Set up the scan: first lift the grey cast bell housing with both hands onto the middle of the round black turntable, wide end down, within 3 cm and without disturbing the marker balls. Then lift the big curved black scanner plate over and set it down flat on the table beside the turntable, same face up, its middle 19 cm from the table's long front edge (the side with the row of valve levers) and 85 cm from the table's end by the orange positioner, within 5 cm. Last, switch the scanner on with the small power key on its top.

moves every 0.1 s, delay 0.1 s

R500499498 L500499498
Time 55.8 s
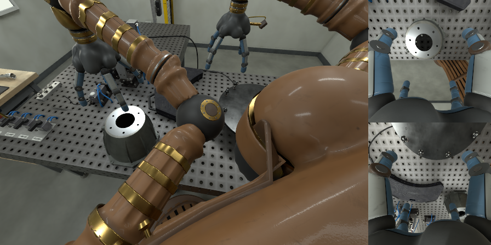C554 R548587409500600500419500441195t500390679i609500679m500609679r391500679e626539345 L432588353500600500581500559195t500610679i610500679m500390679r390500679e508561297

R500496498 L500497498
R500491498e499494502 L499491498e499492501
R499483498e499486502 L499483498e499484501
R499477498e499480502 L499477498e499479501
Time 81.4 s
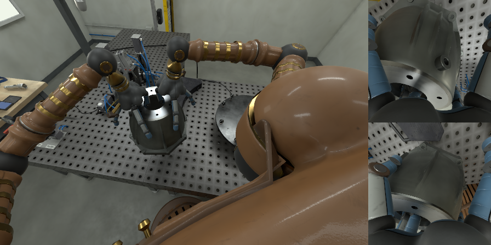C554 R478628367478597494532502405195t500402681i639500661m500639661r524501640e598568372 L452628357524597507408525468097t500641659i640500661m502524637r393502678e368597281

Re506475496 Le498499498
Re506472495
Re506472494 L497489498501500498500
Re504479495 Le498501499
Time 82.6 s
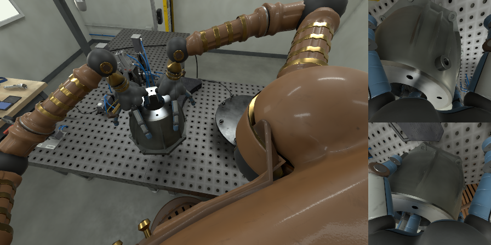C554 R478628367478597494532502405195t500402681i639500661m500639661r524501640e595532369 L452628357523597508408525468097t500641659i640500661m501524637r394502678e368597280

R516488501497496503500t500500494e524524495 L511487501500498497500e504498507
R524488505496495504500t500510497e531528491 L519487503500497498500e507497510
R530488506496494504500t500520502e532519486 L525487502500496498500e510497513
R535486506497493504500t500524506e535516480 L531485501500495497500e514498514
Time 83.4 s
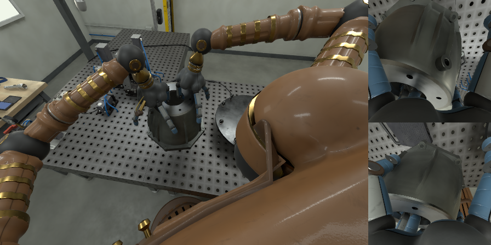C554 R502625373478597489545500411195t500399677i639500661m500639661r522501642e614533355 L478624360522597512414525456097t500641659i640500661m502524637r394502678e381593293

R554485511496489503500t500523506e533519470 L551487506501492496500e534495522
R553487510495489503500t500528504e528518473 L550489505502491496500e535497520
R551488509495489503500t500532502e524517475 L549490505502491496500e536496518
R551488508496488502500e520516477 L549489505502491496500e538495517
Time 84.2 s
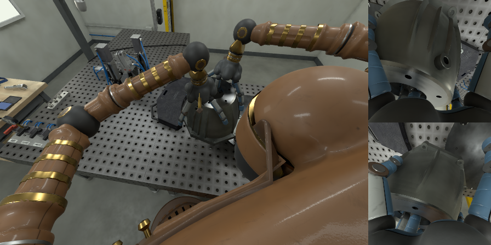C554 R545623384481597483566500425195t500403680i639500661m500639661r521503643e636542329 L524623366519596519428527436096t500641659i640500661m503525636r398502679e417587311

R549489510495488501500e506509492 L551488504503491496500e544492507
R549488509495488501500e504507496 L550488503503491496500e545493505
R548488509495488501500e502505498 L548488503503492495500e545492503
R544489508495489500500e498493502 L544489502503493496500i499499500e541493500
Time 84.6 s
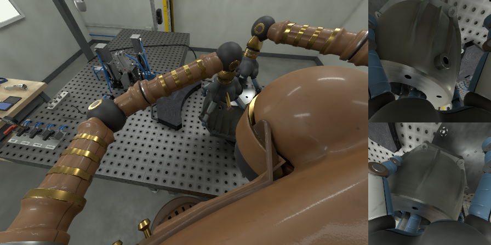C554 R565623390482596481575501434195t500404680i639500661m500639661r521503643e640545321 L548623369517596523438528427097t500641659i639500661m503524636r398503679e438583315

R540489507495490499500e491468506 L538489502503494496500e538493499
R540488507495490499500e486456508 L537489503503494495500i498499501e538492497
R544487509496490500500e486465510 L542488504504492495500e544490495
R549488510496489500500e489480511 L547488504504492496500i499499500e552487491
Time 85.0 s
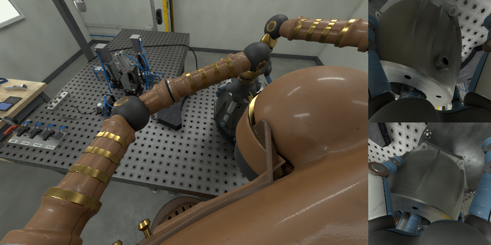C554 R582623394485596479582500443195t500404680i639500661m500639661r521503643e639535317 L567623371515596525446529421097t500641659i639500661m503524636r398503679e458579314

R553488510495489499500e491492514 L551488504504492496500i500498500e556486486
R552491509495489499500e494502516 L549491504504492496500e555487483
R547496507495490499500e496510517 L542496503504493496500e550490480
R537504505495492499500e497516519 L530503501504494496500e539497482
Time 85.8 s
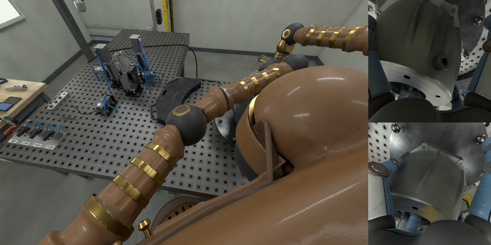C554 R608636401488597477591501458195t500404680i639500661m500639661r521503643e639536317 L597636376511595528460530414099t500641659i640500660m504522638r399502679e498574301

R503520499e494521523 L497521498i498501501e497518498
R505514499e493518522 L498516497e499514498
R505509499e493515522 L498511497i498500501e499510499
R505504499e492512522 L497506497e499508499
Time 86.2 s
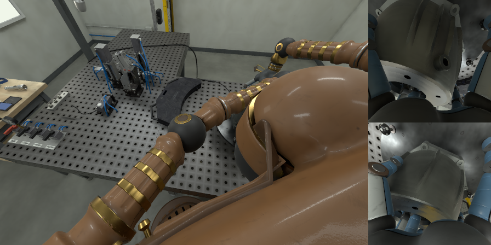C554 R608649400488597477590501457195t500404680i639500661m500639661r521503643e640544319 L597649376511595529460531414098t500641659i640502661m503523638r399502679e499581299

R504499500e492510521 L496501497e498505500
R504496500e492508520 L495499496e499503501
Re493506517 Le500502501
Re493505517
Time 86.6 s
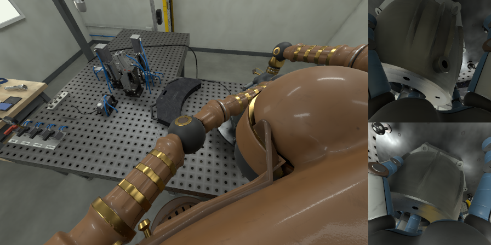C554 R609652401489597476591500458195t500405680i639500661m500639661r522502641e640547321 L598652376513595529461532414099t500641659i640502660m503522638r398502679e499583299

Re493504517 L496497497
Re493504517
Re493504517
Re493504517
Re493504517 Li499498501m500494511r487500496
Re493504517 Lm501490514r482500494
Re493504517 Li499498501m500490513r482500493
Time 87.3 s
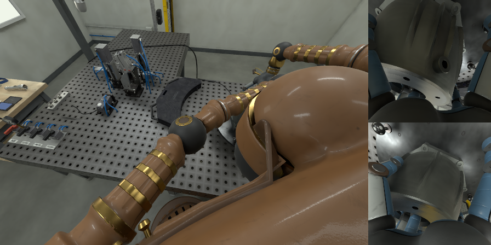C554 R609652401489597476591500458195t500405680i639500661m500639661r522502641e640547321 L598652377513595529461532414099t500641659i640501660m503522639r397502679e500583299

Re493503516 Lm500488513r483500492
R504493500 Li498499501m499488512r483500491
Li498498501m499487512r483500490
L500506499m500486511r487500492
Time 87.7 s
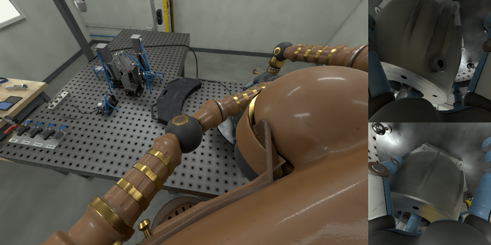C554 R610652402489597476591500458195t500405680i639500661m500639661r523503641e641547322 L598651377514594531461534414113t500641659i641500660m503508657r374502670e498584301

Lm501486511
Lm501487509
Lm501490507
Lm501493505
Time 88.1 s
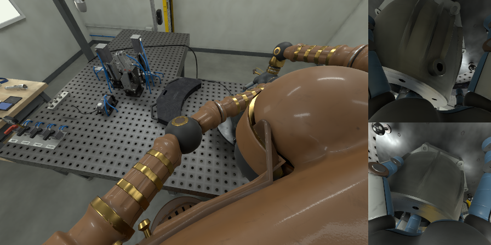C554 R610652402489596476591500458195t500405680i639500661m500639661r523502640e641548322 L598653377515594531461534415130t500641659i641498660m504491671r362502662e497585301

Lm500495504
Lm500496504
Rt500497501r493500511
Rt500480494r490500514
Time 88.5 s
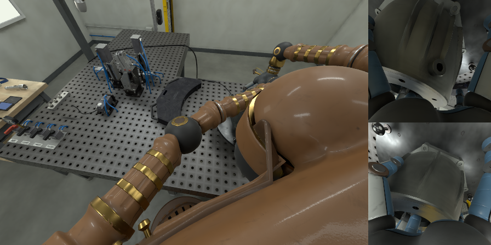C554 R610652402489596476591500458195t500405680i639500661m500639661r523502640e641548322 L598653377515594531461535415137t500641659i642498660m504484676r361502662e497585301

Rt500473490r489500514
R500495499t500473489r488501513
R499505498t500478489r487502512 L497500499
Rt500485492r486502512
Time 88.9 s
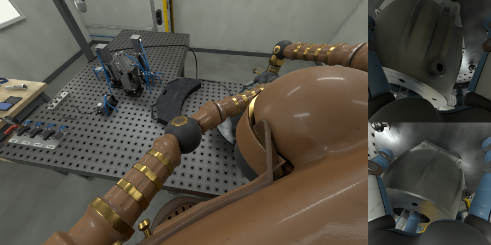C554 R611651402490596474592498460195t500380672i639500661m500639661r511503656e639547325 L598653377515594531461535415139t500641659i641498660m504482678r361502662e497585301

Rt500488493r486499511
Rt500491494r485497510
R499498498t500492495r484497510
Rt500493495r486498508
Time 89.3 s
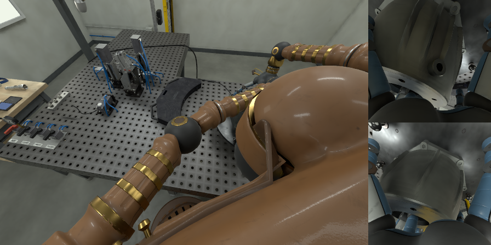C554 R611653402490596472592498460195t500362662i639500661m500639661r495503670e639548325 L598653377515594531461535415139t500641659i642498659m504482678r361502662e497585301

Rt500498498r490499506
Rr495499503
Rt500503501
R499496499499500501500 L497497499501499501500
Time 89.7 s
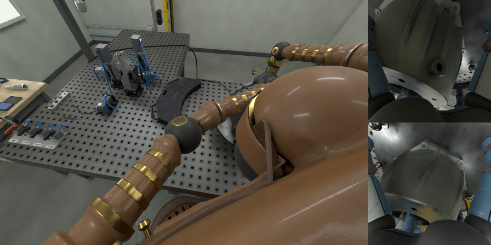C554 R611653402490596472592498460195t500357658i639500661m500639661r481501679e639548325 L598653377515594531461535415139t500641659i642498659m504482678r361502662e497585301

R498490499498500502500 L497491499e506491497
R497484500497501503500 L497484500502499500500
R497479500495501503500 L498478500503499500500i499499501
R497475498494501503500 L499473500504499500500i500499500
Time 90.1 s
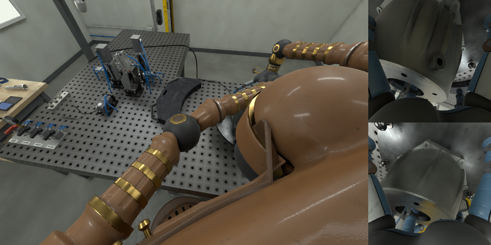C554 R610649402487594470592499460195t500359659i639500661m500639661r481500679e639548326 L598649378515593533462536415139t500641659i640498661m504482678r361502662e495584302

R497469497494501503500 L501467499505499499500i500499500m499500500r500499499
R498464497495500503500 L500463498505500498500m498499501r499499499
R499461497496500503500 L500462497504500498500m497498501e498483504
R500463499497500502500 L499463497e501481501
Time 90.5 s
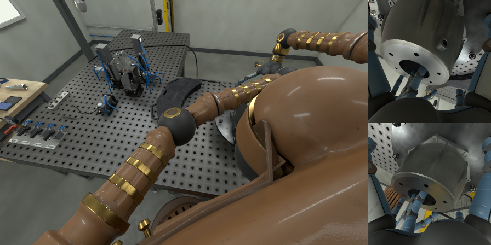C554 R609636402483591462591500459195t500359659i639500661m500639661r481500679e637543328 L598636378516591539463542417139t500641659i639497661m503482678r362501661e492579305

R502468502499500500500 L498466493m498499500r500499500e504483500
R504472504 L496471492499500501500r500499500e505485499
R503474504501500499500 L496475493498500501500e506485498
R503475504 L497477493498500501500
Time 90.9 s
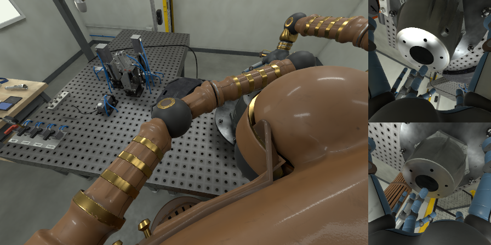C554 R610622403482590461591500459195t500359659i639500661m500639661r481500679e635536328 L597621377517590540463544418140t500641659i639497661m501481679r361500661e490572307

R503477503501500499500 L497478492498500501500
R502482502e495492504 L498482493
R500490500501500500500 L499491495
hold
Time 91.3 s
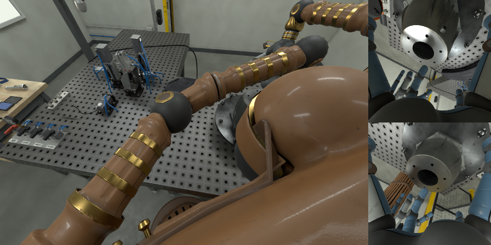C554 R611612405483591462591500459195t500359659i639500661m500639661r481500679e634531328 L596612374516591538463541417140t500641659i639497661m500481679r361500661e489567307

hold
hold
R498498499t500536520i465500518m500465518r467500500 L490499501499498499500t500464520i465503518m500486500r535500518
R496497501500501499500t500541520i460500518m500460518 L479498503499496498500t500458520i459503518r541500518
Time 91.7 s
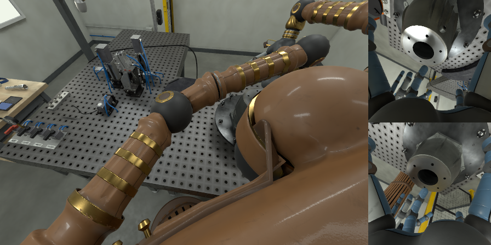C554 R611612405483591463591500459195t500359659i639500661m500639661r481500679e633531328 L596612374516591538463541417140t500641659i639497661m500481679r361500661e490567307

R493497503501502499500t500537515i462500514m500462514 L471499504499494497500t500462515i462503514r538500514
R492497504501502500500i478500505m500478505 L467500505498493496500t500478503i478501504r522500504
R492496505501502500500t500507501i485500501m500485501 L461501508497492495500t500484500i485500501r515500501
R492496506501503499500t500505500i487500500m500487500 L455503509497490495500t500483500i486500501r514500501e462512510
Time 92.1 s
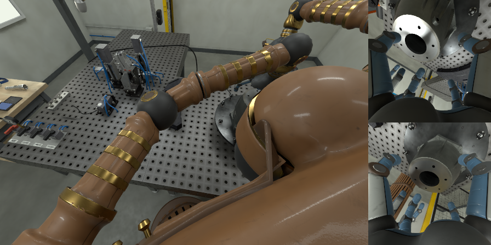C554 R609611407483591463590500457177t500401679i598500678m500598678r449500679e633530329 L585612377517591538472541413110t500597679i598500678m500467679r402500678e478571312

R490496508501504499500t500508500i488500500m500488500 L452505509497489494500t500484500i486500500r514500500e458513509
R488496509501504499500t500511500i488500500m500488500 L450507509497489494500t500487500i487500500r513500500
R486496510502504499500t500515500i487500500m500487500 L449508510497489494500t500489500i488500500r512500500
R485497510502504499500t500516500i488500500m500488500 L449509511496489494500t500490500i487500500r513500500
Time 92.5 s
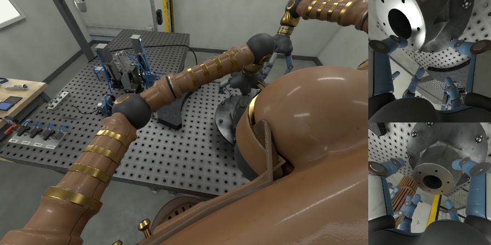C554 R604610411482592465588499452154t500410679i583500679m500583679r448500679e631530332 L565614381519591537490539409091t500577679i581500679m500467679r419500679e457578316

R485498510501504499500t500514500i488500500m500488500 L449509511496489495500t500488500i488500500r512500500e462516499
R486498510501504499500t500511500i488500500m500488500 L449510511497489495500t500488500i488500500r512500500e461515497
R486497510502504499500t500511500i488500500m500488500 L450510511497489494500t500488500i488500500r512500500
R485497510502504499500t500512500i488500500m500488500 L451510510497489494500t500488500i488500500r512500500
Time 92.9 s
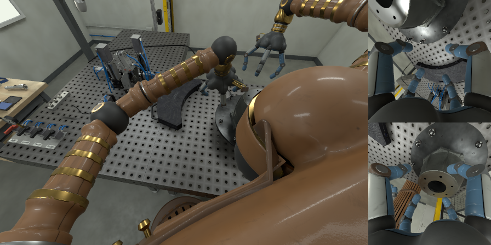C554 R598609417482593468585498447121t500428679i569500679m500569679r448500679e628529336 L542619387522591536510535407077t500563679i567500679m500467679r433500679e438587315

R486497509502505499500t500512500i488500500m500488500 L451513509497490495500t500488500i488500500r512500500
R486498510502505499500t500512500i495500500m500495500 L452515508497490495500t500488500i488500500r512500500e469518490
R486498510501504499500t500505500i495500500m500495500 L453517508497490495500t500488500i488500500r512500500e469518488
R486498509501503499500t500505500i496500500m500496500 L453518509497490495500t500488500i488500500r512500500e472519487
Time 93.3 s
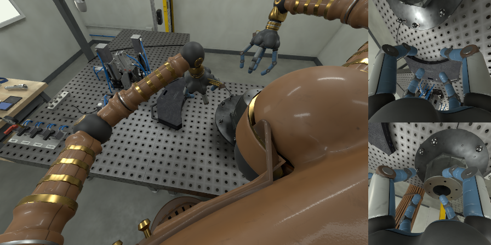C554 R592609422481594472581498441094t500443679i556500679m500556679r448500679e626529340 L520625392524590536528529409062t500549679i553500679m500467679r447500679e421596311

R487497508502503499500t500504498i491500498m500491498r507500498 L453521510497490495500t500489500i488500500r512500500e474520485
R489497507502504499500t500503500i498500500m500498500r500499500 L454523510498490495500t500495500i488500500r512500500e476520484
R489498507501504499500t500501500r499500500 L454525509498490495500t500499500i497500500r503500500e478521483
R489498507501503499500 L455527508498490495500t500493497i491500496m500510496r509500496e481521483
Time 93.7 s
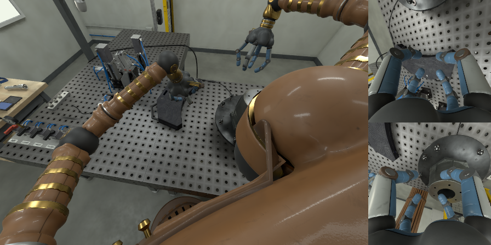C554 R587608427481595474577498436082t500448678i550500678m500550678r451500678e623528343 L500635397526589536544522413049t500535679i540500679m500467679r461500679e408606304

R489497508501503499500 L456529509498491495500t500498500i498500500m500499500r502500500e483520483
R490496508501504499500 L457529510498491495500t500497499i494500499m500504499r506500499e486519484
R489497507502504499500 L458529509498490495500t500493497i487500495m500511495r513500495e488518485
R489497507502503499500 L459529508498490495500t500501501i501500501m500497501r499500501e490516485
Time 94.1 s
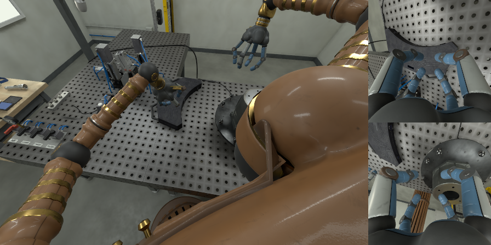C554 R582608431481595476573497432084t500448679i552500679m500552679r448500679e620528347 L480648401528589537558515420043t500532678i534500678m500470677r466500678e400615295

R489496507501503500500 L458529508498491495500i503500502r497500502e492514486
R489496507501503500500 L458528510498491495500e493512488
R489498507501503499500 L459527509498491495500e494510490
R490497507501503499500 L461525507498491496500
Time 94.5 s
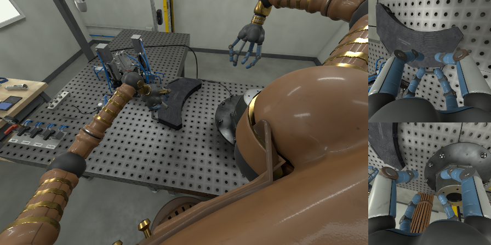C554 R577607436481596478570498429084t500448679i552500679m500552679r448500679e617527350 L462661406530588538570507429045t500533679i533500678m500468678r467500678e395622288

R490497506501503499500 L464522506499492496500
R491497505501503499500 L466521505499493496500
R492497505 L470519504499493497500
R493497504501502500500 L474516505499494498500
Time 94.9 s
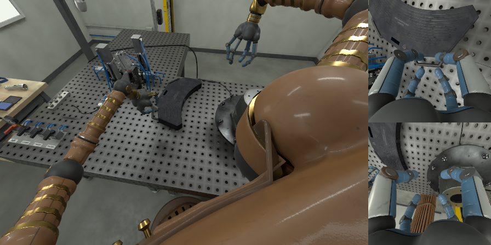C554 R573606439482596480567497425084t500448679i552500679m500552679r448500679e615527352 L446672410532587539578499437046t500533679i534500679m500467678r466500679e393627283

R494498503501502500500 L478513504499495498500
R495498502 L482511502499495498500
R496498501501501500500 L485509501500496498500
R497498500 L488506501500498499500
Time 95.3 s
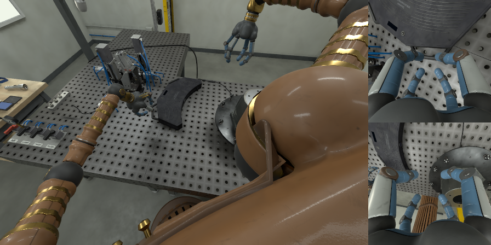C554 R570606442482596481565498424084t500448679i552500679m500552679r448500679e613527354 L436679412532586539583495444047t500533679i534500679m500467678r466500679e392628282

R498498499501501499500 L490505501500498499500
R498498499 L492504501500498499500
R498498499 L495503500
L498500499
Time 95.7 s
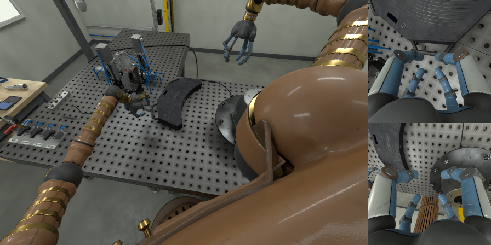C554 R569606442482597482564498423084t500448679i552500679m500552679r448500679e612526354 L431682413532586540584493447047t500533679i534500679m500467678r466500679e392629281

hold
hold
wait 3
R499498497
hold
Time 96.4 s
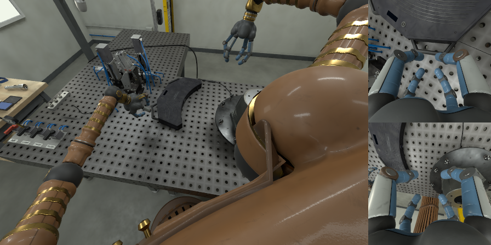C554 R569606443482597482564498423084t500448679i552500679m500552679r448500679e612526354 L430682414532586540585493447047t500533679i534500679m500467678r466500679e392629281

hold
hold
L502504501e503495507
L504510504
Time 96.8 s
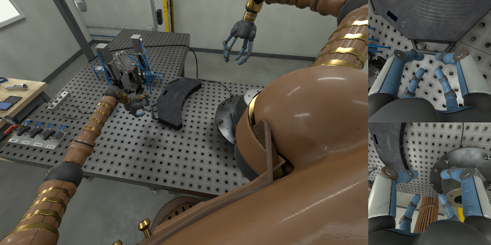C554 R569605442482597482564498423084t500448679i552500679m500552679r448500679e612526354 L431682414532586540585493447047t500533679i534500679m500467678r466500679e392629281

L506515508
L506520510
L508523512
R500499498 L509525512
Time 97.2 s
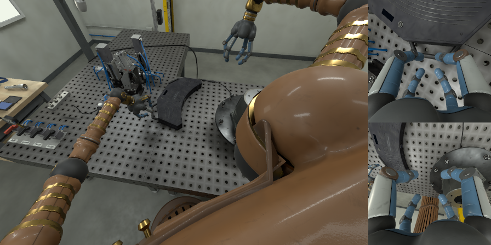C554 R569605442482597482564498423084t500448679i552500679m500552679r448500679e612526354 L433690418532586540584493447047t500533679i534500679m500467678r466500679e396627285

L509523510501499501500
L508519508
L506514505
L504511503
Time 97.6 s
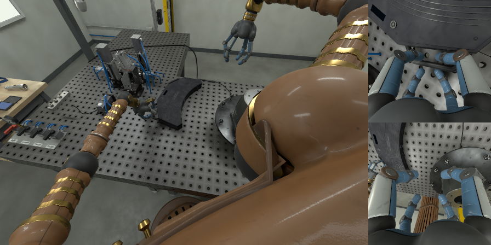C554 R569605442482597482564498423084t500448679i552500679m500552679r448500679e612526354 L437701423532586540585493447047t500533679i534500679m500467678r466500679e404626290

L503508502
L503506501
L503506500t500502500
L503505500500499500500r495499502
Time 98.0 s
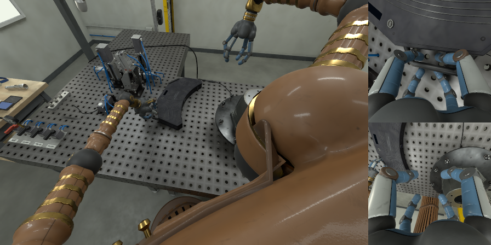C554 R569605443482597483564498423084t500448679i552500679m500552679r448500679e612526355 L438703425532586540585493447046t500532679i534500679m500467678r471501677e408624294

R500499499 Lr493499503
R499499499 L504503499r491499504
Lt500502501r490499505
Lr489499505
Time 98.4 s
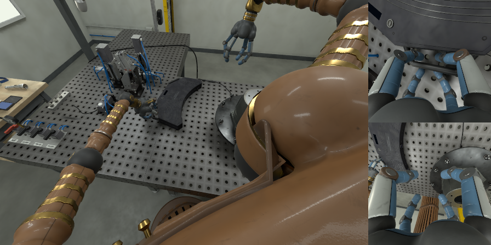C554 R569605443482597482564498423084t500448679i552500679m500552679r448500679e612526355 L438703425532586540584493447046t500533678i534500679m500467678r472500676e409624294

Lt500498501i496500500m500503501r496499504
Lt500496500i495500500m500504500r499500502
R500499499 Lt500495500r500500502
Lt500495500i495500500m500505500r501500502
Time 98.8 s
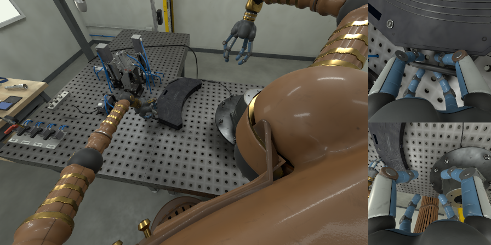C554 R569605443482597483564498423084t500448679i552500679m500552679r448500679e612526355 L438704425532586540585493447041t500530679i530500679m500469679r474500677e409624294

L502502498t500496500i495500500m500505500
Lt500495500i495500500r500500502
L501501498t500495500i495500500m500505500r501500502
Lt500496500i495500500m500505500
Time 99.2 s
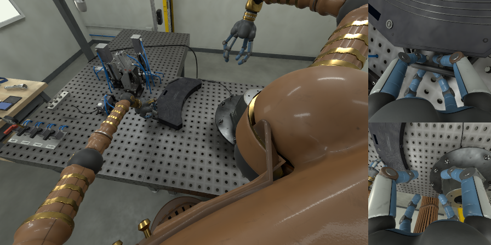C554 R569605443482597482564498423084t500448679i552500679m500552679r448500679e612526354 L438704425532586540585493448030t500524679i525500679m500474679r478500677e409624294

Lt500495500i495500500m500505500r501500502
Lt500495500i495500500m500506500r502500502
Li494500500m500505500r502500502
Lt500495500i494500500m500506500r503500501
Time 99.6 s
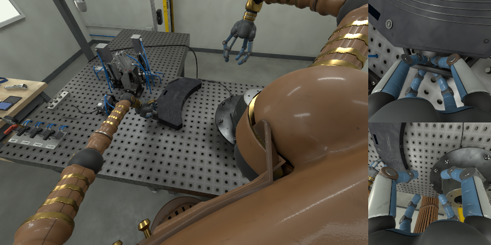C554 R569605443482597482564498423084t500448679i552500679m500552679r448500679e612526354 L438704425532586540585493448018t500518679i520500679m500480679r482500678e409624293

Lt500495500i493500499m500506499r504500500
Lt500495500i492499499m500506499r504500500
Lt500499500i492499498m500506499r504500500
Li492499498m500506499r504500500
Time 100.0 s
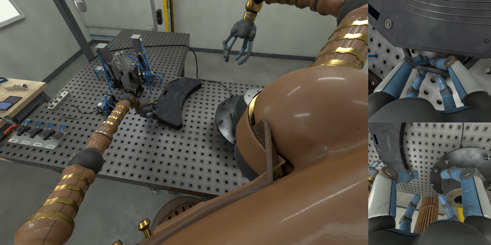C554 R569605442482597482564498423084t500448679i552500679m500552679r448500679e612526354 L438705425532586540585493448009t500513679i516501681m500485680r486500679e409624293

Lt500501499i491499498m500507499r505500500
Lm501507499r505500500
Li496498498m501508499r506500500
Lt500492496i484498490m501515491r512500492
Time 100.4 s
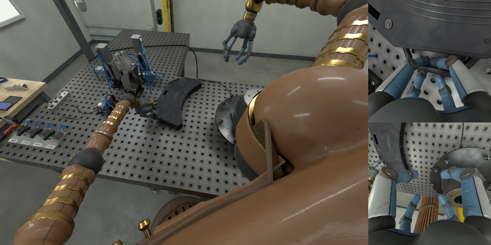C554 R569605442482597482564498423084t500448679i552500679m500552679r448500679e612526354 L438705425532586540585493448008t500515679i514502682m499487681r489500680e409624293

Lt500480488i468498477m500530477r528500479
R499499498 L500497497t500471480i455498463m500543463r539499465
R497499500500501500500 L500492496501500501500t500472480i455498463m500543463r539500466
R494499502501502500500 L501486495503501501500i457498464
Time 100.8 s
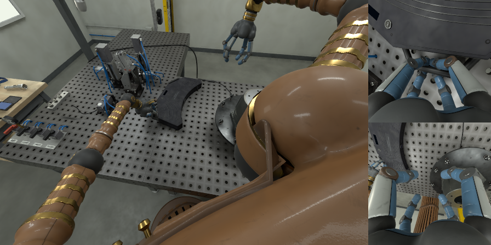C554 R568606442482597482564498423084t500448679i552500679m500552679r448500679e612526354 L439705425531586540585493448002t500511677i510502679m500489679r493500677e409624293

R491499504501503499500 L503478495505501502500r538500467e488502493
R488499505501503499500 L505470495506501503500
R486500508502504499500 L506461493507501503500
R485502511502505499500 L508458491508502503500
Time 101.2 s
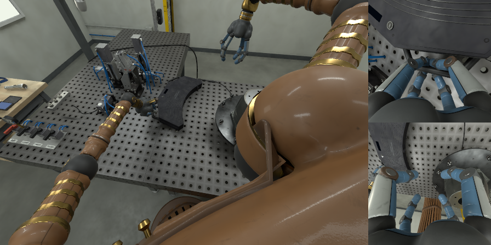C554 R564606446482597484560498420084t500448679i552500679m500552679r448500679e610526356 L441698423528585545585500447002t500511677i510502679m499489679r493500677e404627288

R481502513502506499500 L510457490508502504500
R479502514502506498500 L513458489508502505500
R478503515502506498500 L515459487509503505500m500542464e491504492
R478503514503506498500 L517461484509504504500e491504492
